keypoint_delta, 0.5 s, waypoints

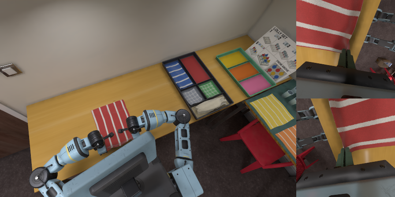R -45 1079 262, 5 99 -12, -40 13 91, 2. L -247 1080 173, 6 99 -12, 40 -13 -91, 2. Base. Camera 1943, 4 89 46, 100 -4 0

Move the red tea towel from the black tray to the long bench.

R509523485488505527491500519 L507524486489504527492499519
